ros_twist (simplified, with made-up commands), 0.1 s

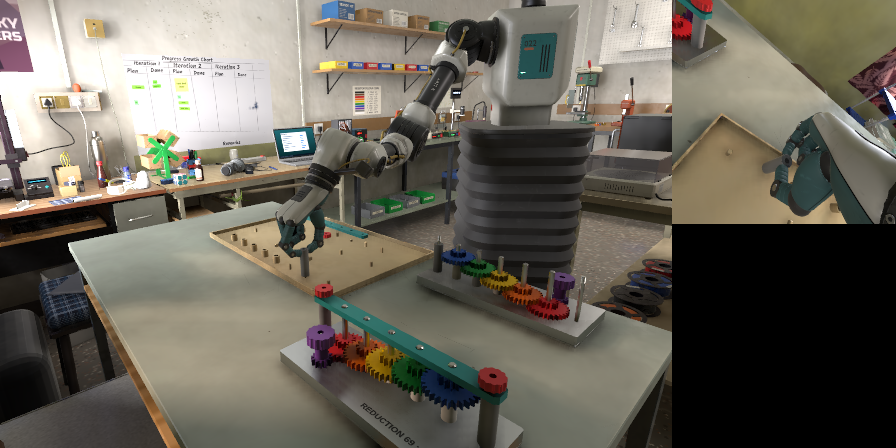R 554 -533 869, 0 0 -100, 74 -67 0, 5, tips 18 32 106, 18 60 108, 6 45 63, -10 43 57, -22 42 51. Base. Camera 1265 -348 1160, -94 -16 -30, -16 99 -3

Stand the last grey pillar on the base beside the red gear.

twist: {linear: {x: -0.008, y: 0.002, z: 0.031}, angular: {x: 0.00, y: 0.00, z: 0.00}}
gripper: {position: 0.000}
thumb: {thumb_x: 0.000, thumb_y: 0.000, thumb_z: 0.000}
index: {index_x: 0.000, index_y: 0.000, index_z: 0.000}
middle: {middle_x: 0.000, middle_y: 0.000, middle_z: 0.000}
ring: {ring_x: 0.000, ring_y: 0.000, ring_z: 0.000}
little: {little_x: 0.000, little_y: 0.000, little_z: 0.000}
cmd_vel: {linear: {x: 0.000, y: 0.000}, angular: {z: 0.00}}
